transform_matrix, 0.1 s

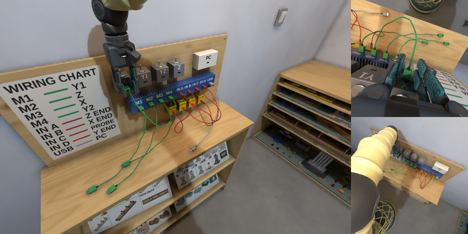R 776 -34 1110, 0 0 -100, 0 100 0, 32. Camera 278 96 1387, 64 -42 -64, -55 -84 1
matrix: -1.000 0.005 -0.003 0.776 0.005 1.000 -0.003 -0.034 0.003 -0.003 -1.000 1.110; gripper: 0.032

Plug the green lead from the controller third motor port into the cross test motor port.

matrix: -1.000 0.005 -0.005 0.775 0.005 1.000 -0.002 -0.034 0.005 -0.002 -1.000 1.110
